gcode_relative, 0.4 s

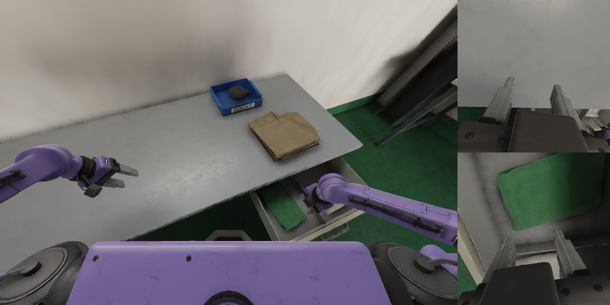R 288 -336 773, 0 0 -100, 91 42 1, 58. L 337 363 945, 20 -32 -93, 50 -78 37, 55. Base. Head 0 57. Camera 119 0 1453, 54 0 -84, 0 -100 0

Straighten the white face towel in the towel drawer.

T1 G91 G1 X17.9 Y-12.2 Z12.8
